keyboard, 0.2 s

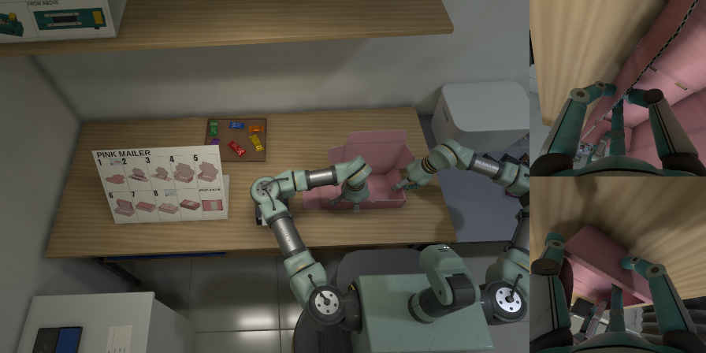R 452 1145 619, -35 94 6, 9 10 -99, 66, tips 0 -87 145, 13 6 148, -20 10 151. L 280 1149 549, 17 99 1, -86 14 49, 0, tips 0 5 144, 8 -6 144, -5 -3 145. Base. Camera 1192, -3 86 50, 100 4 0

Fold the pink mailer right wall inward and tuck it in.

R> x17 thumb 0 -4 -2 index -5 -2 -4 middle 11 -6 -5 L> z36
